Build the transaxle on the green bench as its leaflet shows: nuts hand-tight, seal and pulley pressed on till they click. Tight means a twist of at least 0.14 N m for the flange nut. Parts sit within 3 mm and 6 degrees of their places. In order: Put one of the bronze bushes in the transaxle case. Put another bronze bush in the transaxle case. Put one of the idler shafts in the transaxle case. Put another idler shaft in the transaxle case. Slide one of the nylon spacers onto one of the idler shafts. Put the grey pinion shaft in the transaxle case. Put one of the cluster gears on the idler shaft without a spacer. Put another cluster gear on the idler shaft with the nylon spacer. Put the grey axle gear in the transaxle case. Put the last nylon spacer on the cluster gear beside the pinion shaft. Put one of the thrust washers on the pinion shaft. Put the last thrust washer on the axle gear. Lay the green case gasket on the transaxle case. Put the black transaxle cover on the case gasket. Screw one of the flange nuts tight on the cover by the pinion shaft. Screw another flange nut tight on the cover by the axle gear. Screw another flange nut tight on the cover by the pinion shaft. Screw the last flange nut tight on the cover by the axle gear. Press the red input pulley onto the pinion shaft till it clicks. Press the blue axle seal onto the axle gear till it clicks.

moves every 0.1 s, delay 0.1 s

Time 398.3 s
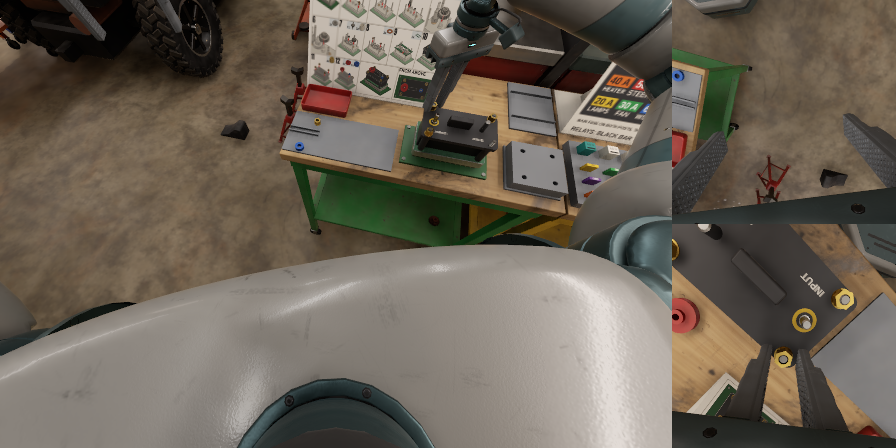C569 R565611377500600500416500445027e634553327 L409566373500600500401500483128e366518302 E490569

R500499499500428500500
R500499500500428500500
R500499500501429500500
R500499500501429500500e499498501
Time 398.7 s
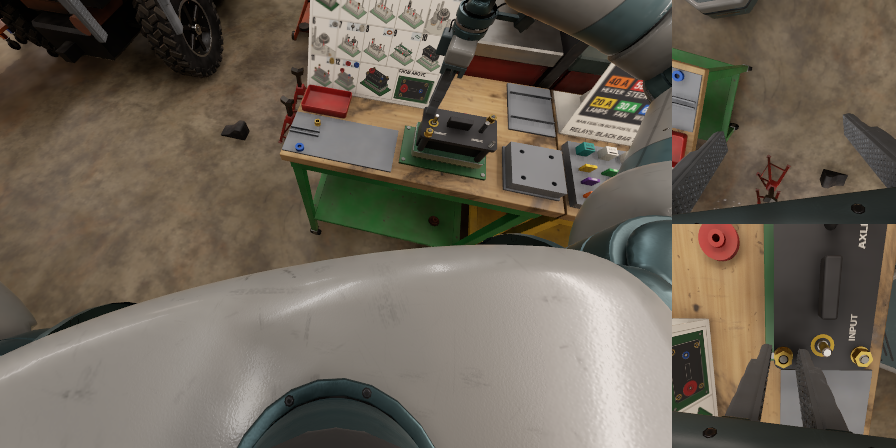C569 R565612377500600499472499404027e634553327 L409567373500600500401500483128e366519302 E490569

R500499499500429500500
R500499498500428500500
R500499499500428500500
R500499499500428500500
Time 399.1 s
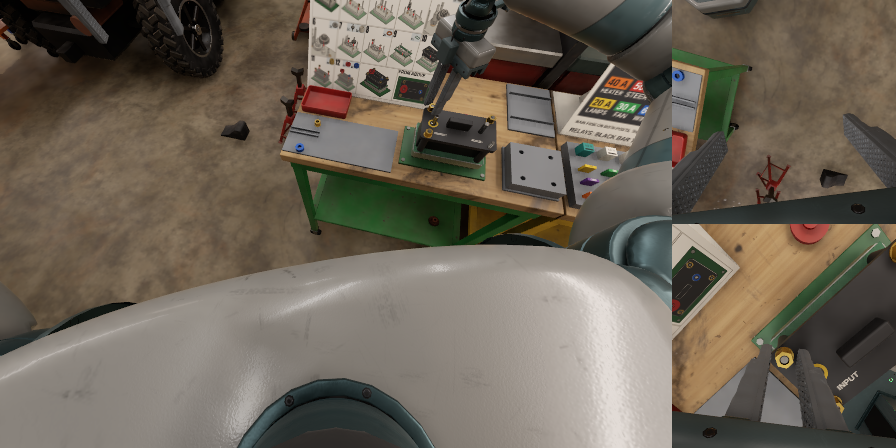C569 R565612378500600500550500413027e634553327 L409568373500600500401500483128e366519302 E490569

R500499499500429500500e498498502
R499499499500429500500
R499499499500429501500
R500499499500440501500
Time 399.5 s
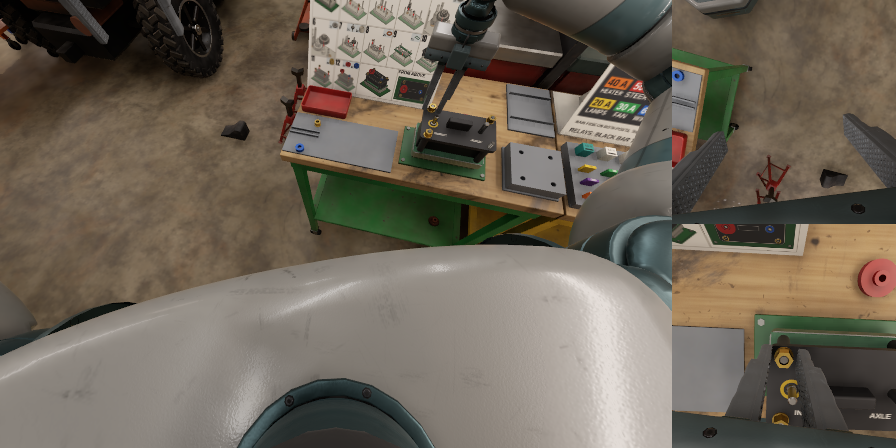C569 R566613377500600499597499476027e634553327 L409568373500600500401500483128e366519302 E490569

R500499499500462501500
R500499499501482500500
hold
hold
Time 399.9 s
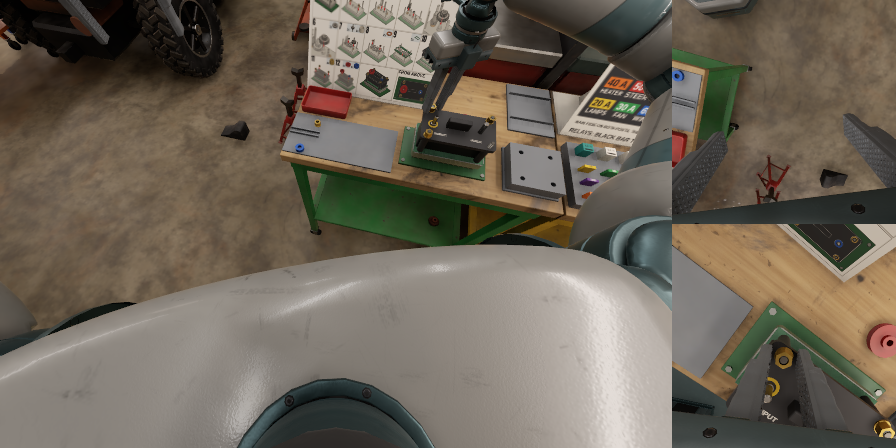C569 R566613377500600499596500528027e634553327 L409568373500600500401500483128e366519302 E490569

R500499499500500500500
hold
hold
R500499499500500500495
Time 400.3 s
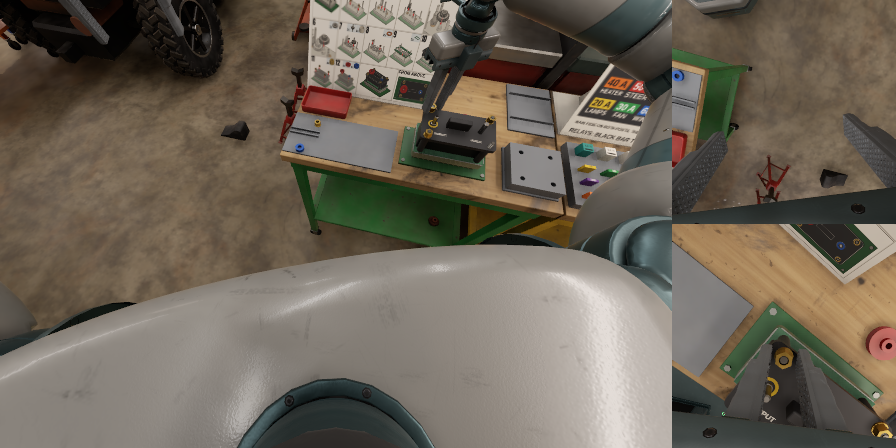C569 R566613378500600500596500529027e634553327 L409568373500600500401500483128e366519302 E490569

hold
R500498499500500500478
hold
hold
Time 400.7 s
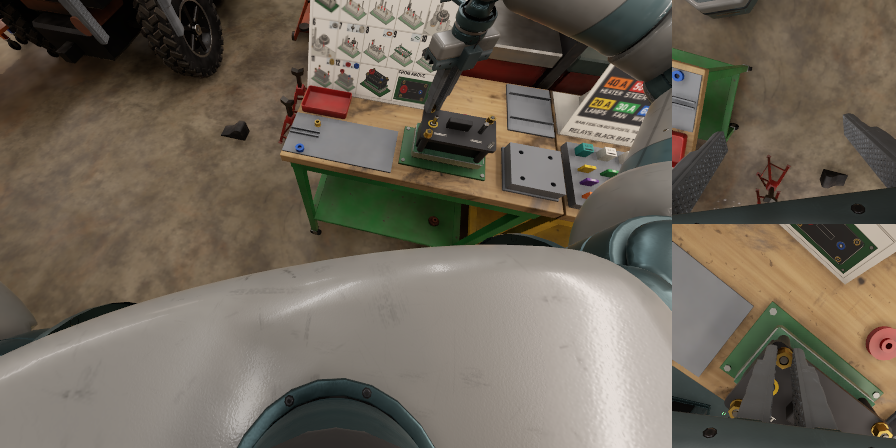C569 R566613377500600500596500529016e634553327 L409568373500600500401500483128e366519302 E490569

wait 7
R500499499
R500500499500503500500
R500500499500518500500
R500500498500536500500
R500500498500550500500e498499502
R500500498500556500500
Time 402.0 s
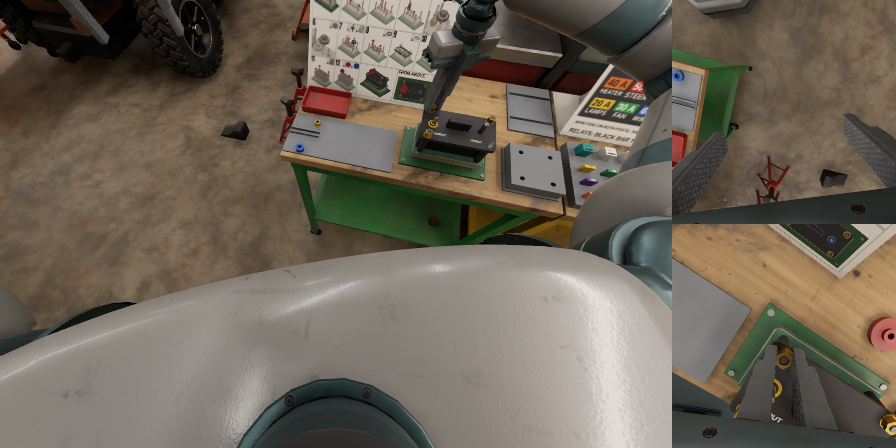C569 R566613378500600500599500513016e634553327 L409568373500600500401500483128e366519303 E490569

R500500498500557500500
R500500499500558500500
R500500499500558500500
R500500499500558500500
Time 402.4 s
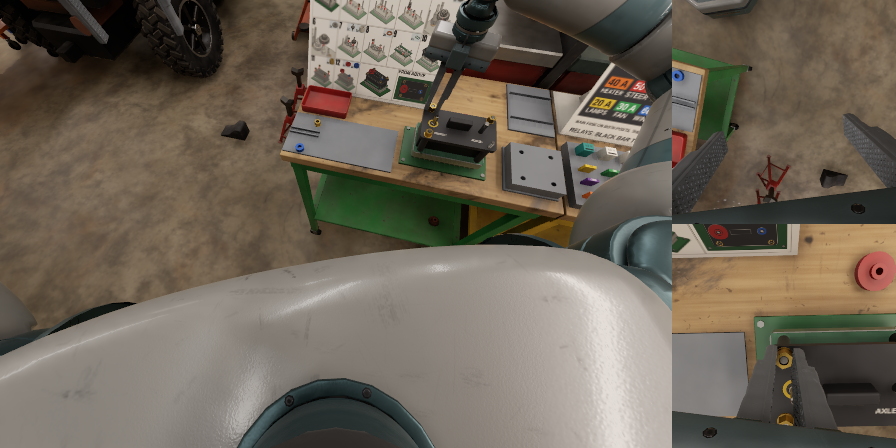C569 R566613377500600500588500452016e634553327 L409568373500600500401500483128e366519302 E490569

R499500499500558500500e498500502
R499500499500558500500
R499500499500558500500
R499500499500558500500
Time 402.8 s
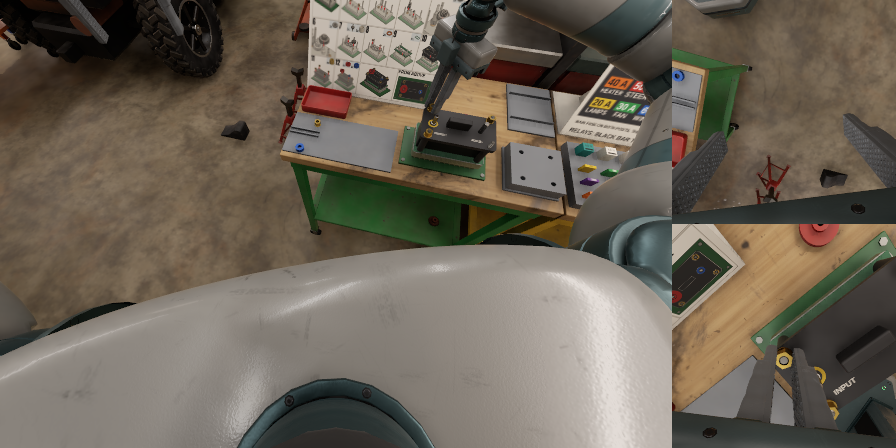C569 R566613378500600500540500409016e634553327 L409567373500600500401500483128e366519303 E490569

R499499499500558500500
R499499499500558500500
R499499499500558500500e498500502
R499499499500558500500
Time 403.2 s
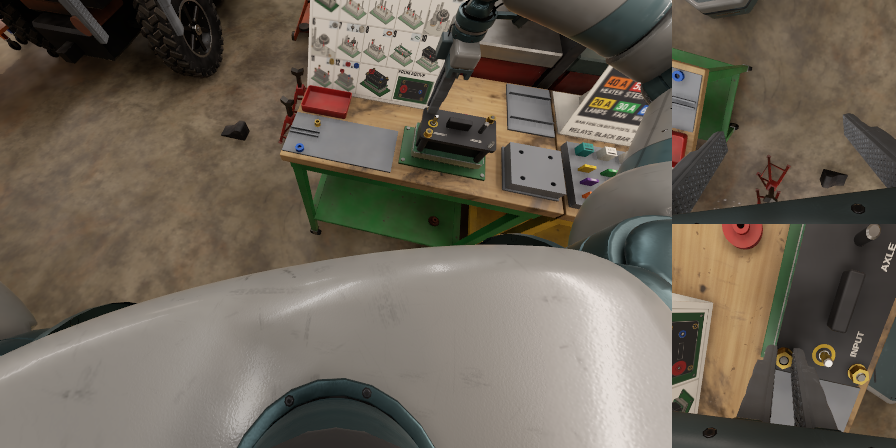C569 R565613378500600500469500405016e634554327 L409568373500600500401500483128e366519303 E490569

R499499499500558500500
R499499499500558500500
R499499499500558500500
R499499499500558500500e498500502
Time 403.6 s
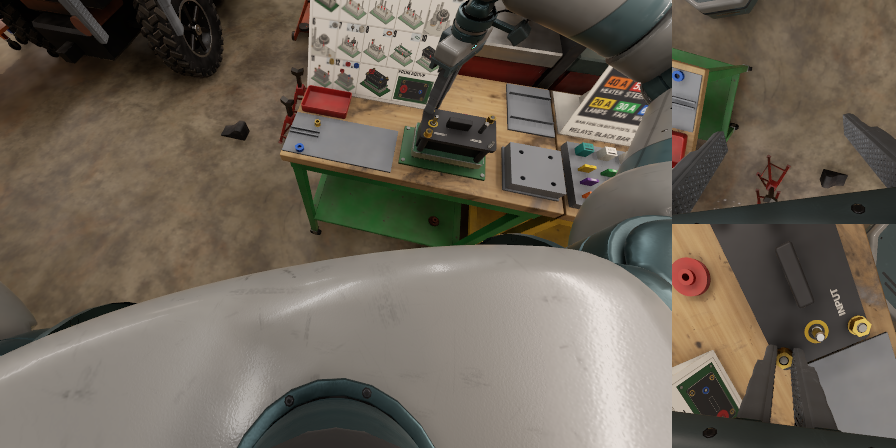C569 R566613378500600500417500444016e634554327 L409568373500600500401500483128e366519303 E490569

R499499499500558500500
R499499499500558500500
R499498499500558500500
R499498499500558500500
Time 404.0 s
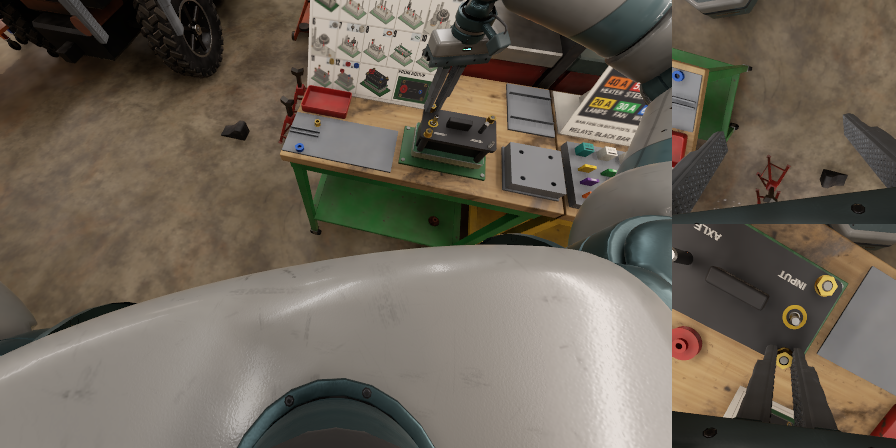C569 R566613378500600500400500497016e634554327 L409567373500600500401500483128e366519303 E490569

R499498499500558500500
R499498499500558500500e498500502
R500498499500558500500
R500498499500558500500
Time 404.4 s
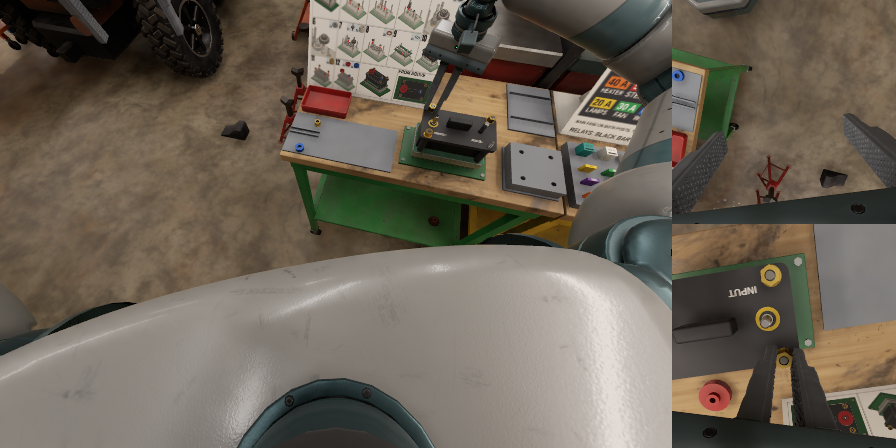C569 R565613377500600500419500559016e633555327 L409567373500600500401500483128e366519302 E490569

R500498499500558500500
R500498499500558500500
R500498499500558500500e498500502
R500498499500556500500
